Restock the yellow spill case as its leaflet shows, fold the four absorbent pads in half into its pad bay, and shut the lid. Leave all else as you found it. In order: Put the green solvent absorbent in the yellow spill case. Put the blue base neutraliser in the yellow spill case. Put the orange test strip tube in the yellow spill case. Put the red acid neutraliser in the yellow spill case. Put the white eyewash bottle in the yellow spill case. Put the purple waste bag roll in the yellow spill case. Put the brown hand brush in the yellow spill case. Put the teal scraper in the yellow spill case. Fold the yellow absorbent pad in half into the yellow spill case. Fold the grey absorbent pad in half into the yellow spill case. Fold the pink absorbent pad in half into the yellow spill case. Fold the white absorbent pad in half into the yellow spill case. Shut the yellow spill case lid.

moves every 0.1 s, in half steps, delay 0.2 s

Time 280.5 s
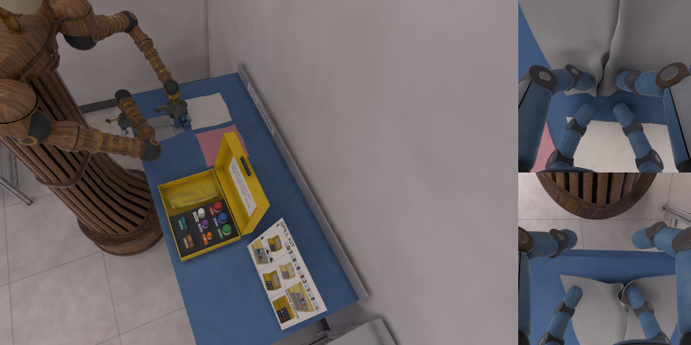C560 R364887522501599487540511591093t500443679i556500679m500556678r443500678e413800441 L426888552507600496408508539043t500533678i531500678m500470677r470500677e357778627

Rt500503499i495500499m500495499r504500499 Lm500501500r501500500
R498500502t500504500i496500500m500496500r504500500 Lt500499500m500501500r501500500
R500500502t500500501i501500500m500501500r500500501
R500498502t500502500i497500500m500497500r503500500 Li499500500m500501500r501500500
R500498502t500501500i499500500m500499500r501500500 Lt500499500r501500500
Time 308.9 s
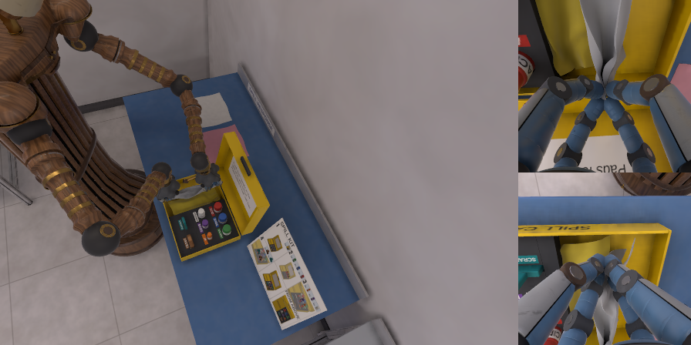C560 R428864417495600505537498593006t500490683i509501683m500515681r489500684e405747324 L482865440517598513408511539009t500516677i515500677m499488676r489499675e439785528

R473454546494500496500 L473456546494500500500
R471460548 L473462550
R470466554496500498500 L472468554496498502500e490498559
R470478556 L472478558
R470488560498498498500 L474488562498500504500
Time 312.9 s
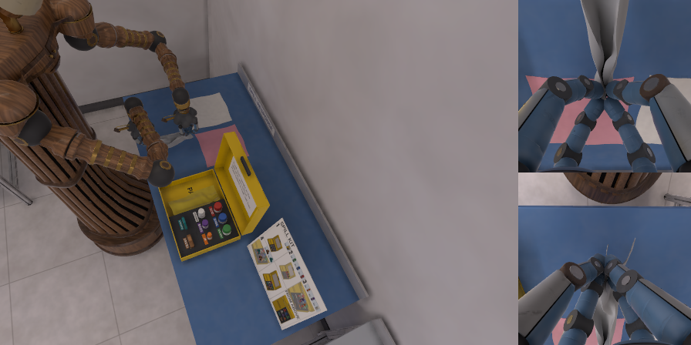C560 R390856491499600499536502593006t500490683i509501683m500515681r489500684e435775399 L444857514505600502407504537009t500516677i515500677m499488676r489499675e396788606

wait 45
R500502496502500498500 L498516496496500498500
R503504492502502496500 L500532496490500495500
R503506492502502494500 L498538494488500495500
R504506494505500492500 L500534494488500495500
R507506488 L503528488486500493500
R511504483 L505522480484500493500
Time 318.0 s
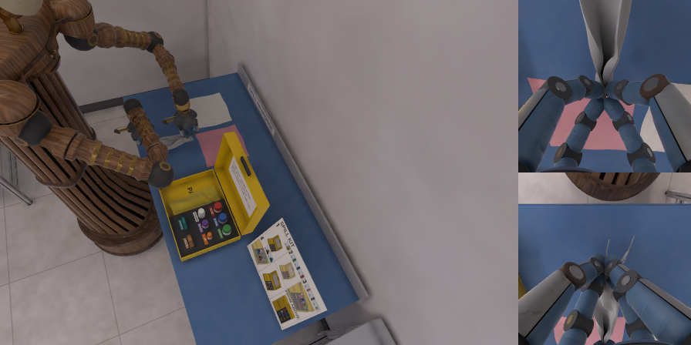C560 R390857490501600500537499593006t500490683i509501683m500515681r489500684e435775397 L445863513507600497407508537009t500516677i515500677m499488676r489499675e391790607

R511504479500500498500 L506522476484500493500e474514502
R509504479 L510522477483500491500e474512502
R509504479500500498500 L510522477483500491500e470516500
R511504479502500498500 L508520476482500493500
R511504479502500498500 L506518476482500493500
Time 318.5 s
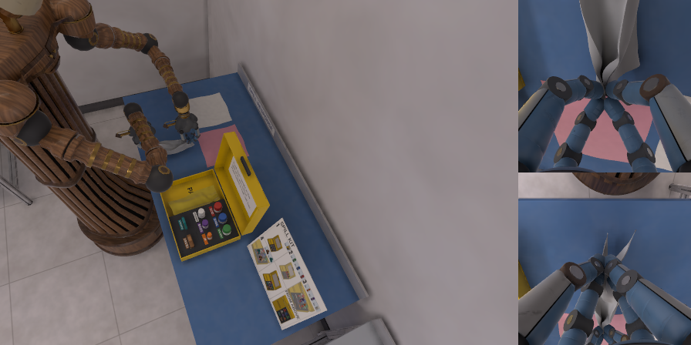C560 R394859486504600502537497593006t500490683i509501683m500515681r489500684e434774392 L447871508513598483408519535009t500516677i515500677m499488676r489499675e383794608

R511502479500500498500 L506520476483500491500
R511502479500500498500 L506522476483500491500
R511502481500500498500 L505520480484500493500
R507502488500500498500 L503518492496500498500
R504500498 L498518500508500503500
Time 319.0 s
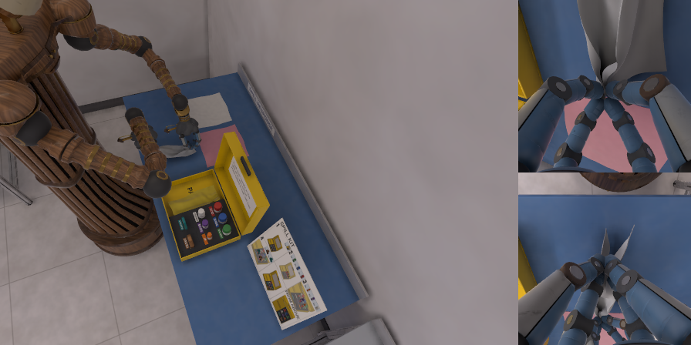C560 R397860481506600503537495593006t500490683i509501683m500515681r489500684e434772385 L450877501520592467410530531009t500516677i515500677m500488676r489499675e374799607

R504500504500500498500 L494518504512500505500
R504500504 L496520506514500505500
R504502504502500498500 L496520506516500505500
R504502502 L496518506516500507500
R502500500 L498512502518500507500
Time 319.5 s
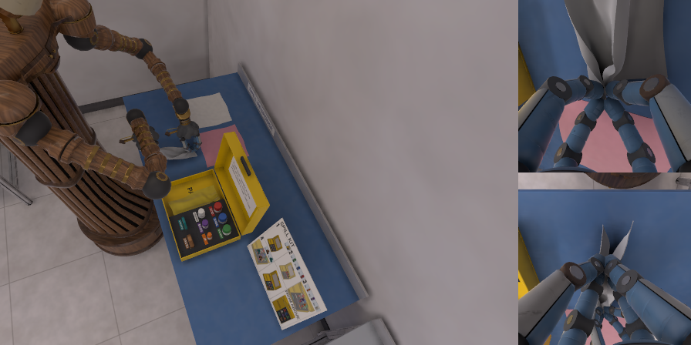C560 R399861480507600503537495593006t500490683i509501683m500515681r489500684e434772384 L450882502518594472409527533009t500516677i515500677m499488676r489499675e377801605

R500500500 L498508496521500509500
R500500500 L498504494521500509500
R500500500 L498504494522500507500
R500500500 L498506494524500508500
R500500500 L498506494521500509500
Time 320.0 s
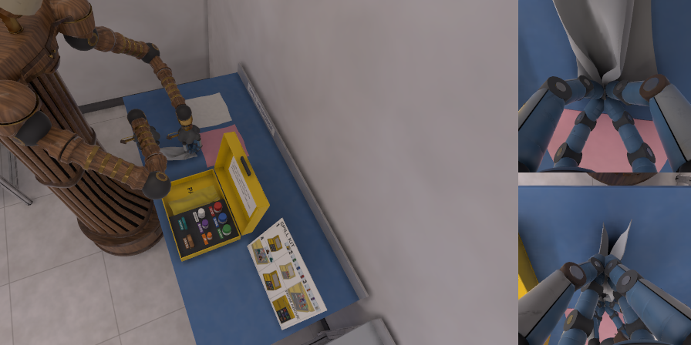C560 R401861481507600504537494593006t500490683i509501683m500515681r489500684e434772384 L450886503510599488408514536008t500516677i515500677m499488676r489500675e387802598

L498504496514498505500
hold
hold
hold
hold
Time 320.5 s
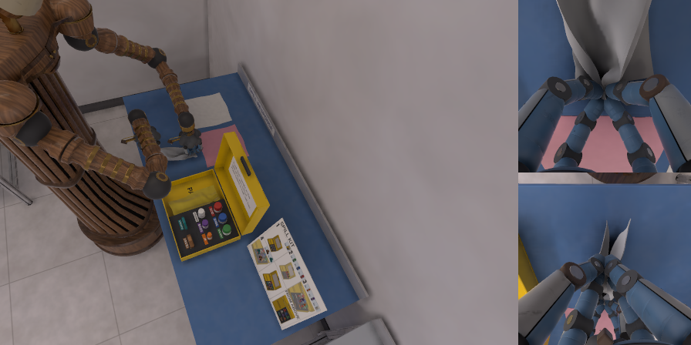C560 R401861481507600504537494593006t500490683i509501683m500515681r489500684e434772384 L450887502505600502407504537008t500515677i515499677m499488676r489500675e396802591

L498502500
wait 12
L498504500i495501497m501503498r502500499
L498506498500502500500i495501498m501503499r501500500
L500506496500504500500t500499500i498501499m501500500r499500501
R498500498 L502506496500506500500t500504501i503501500m501495501r494500502
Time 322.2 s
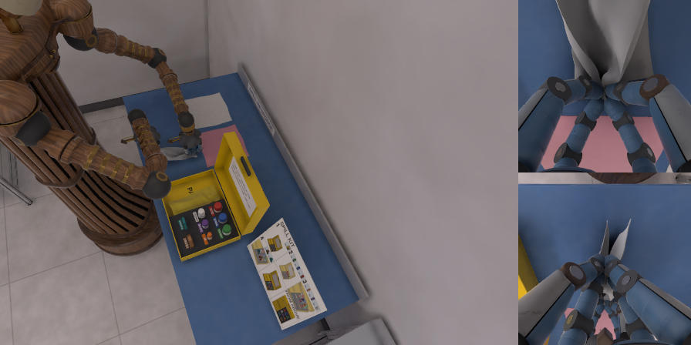C560 R401861481507600504537494593006t500490683i509501683m500515681r489500684e434772384 L450887502505600502407504537008t500515677i515499677m499487676r489500675e396802591

L504506494t500509502i510501502m501489502r488500503
L506504494t500506502i506502502m500492502r492500502
L507500492t500510502i512502503m500490502r490500502
L509500493t500506501m500496501r496500501
L509500493t500511500i510500500m500492500r492500500
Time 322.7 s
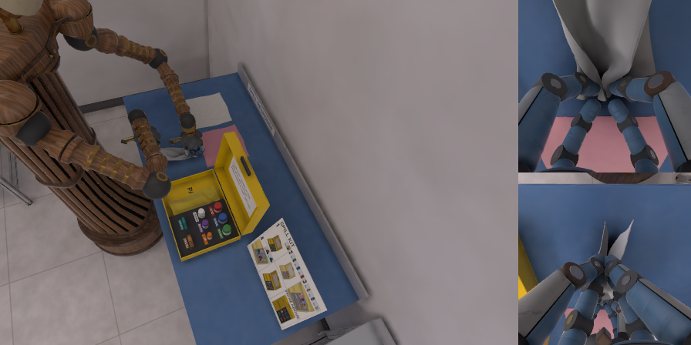C560 R401861481507600504537494593006t500490683i509501683m500515681r489500684e434772384 L451888501505600502408504540024t500522679i521500678m500479678r479500678e398802590

L508500495t500506500i502500500m500497500r497500500
L510502495t500510500i505499500m500493500r493500500
L510500493
L510500493t500512500i510499500m500491500r491500500
L508500495t500507500i507500500m500495500r495500500
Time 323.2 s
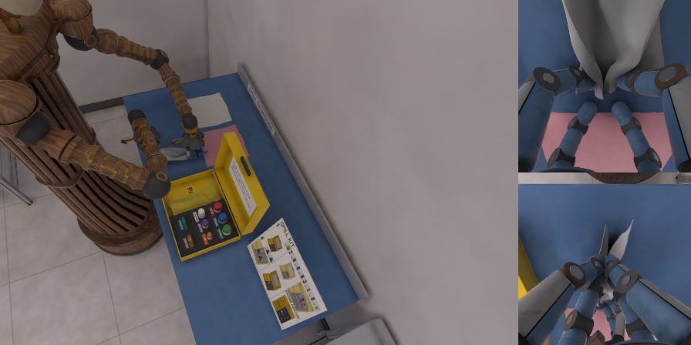C560 R401861481507600504537494593006t500490683i509501683m500515681r489500684e434772384 L454888500505600502408503540044t500534678i530500679m500471679r471500679e400802588

L508500495t500510500i510500500m500491500r491500500
L509500493
L509500493t500512500i512500500m500490500r490500500
L506498494t500516500i518500500m500487500r487500500
Lt500518499i521499499m500486500r486500500
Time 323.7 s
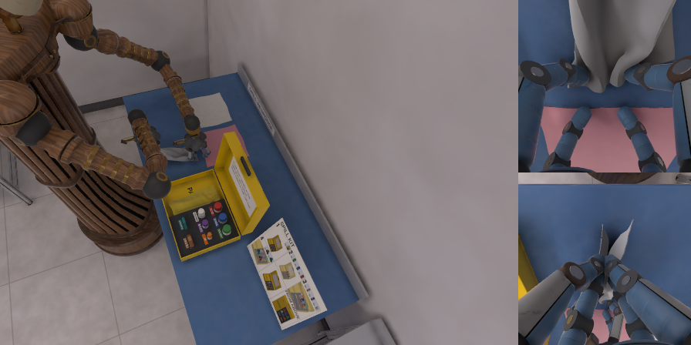C560 R401861481507600504537494593006t500490683i509501683m500515681r489500684e434772384 L457888499505600502408503540067t500547678i541500678m500460679r460500679e402802586

L500500498i518499499
Lt500507500i513499499
Lt500500501i498500500m500505499r506500499
Lt500495501i491500501m500508499r508500499
Li489500501
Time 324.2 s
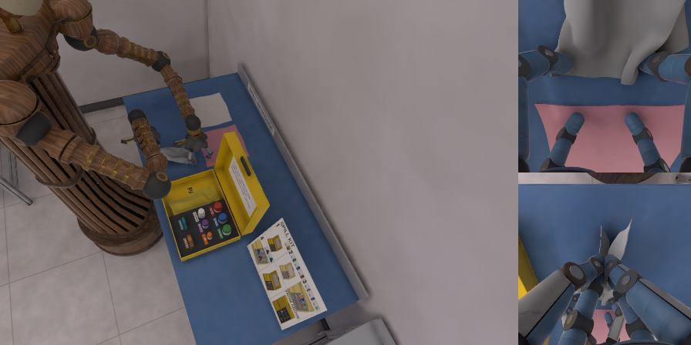C560 R401861481507600504537494593006t500490683i509501683m500515681r489500684e434772384 L458888498505600502408504540101t500565677i563500677m500445679r445500679e402802586

hold
Lt500496500i496500500
L498498500498500498500t500496500i497500500m500502500r502500500
L496496502492500495500
L494494504488500493500t500497500i497500500m500502500r502500500
